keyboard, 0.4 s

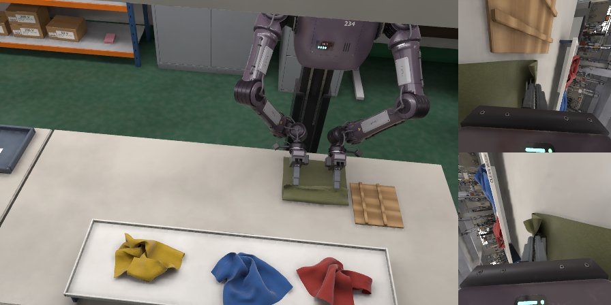R 302 1287 1083, -7 50 -86, 4 87 50, 3. L 460 1288 1069, -7 50 -86, -4 -87 -50, 2. Base. Camera 2130, 2 72 69, 100 -3 0

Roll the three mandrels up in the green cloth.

R> d1 f6 w12 z3 L> d1 f7 w11 x2
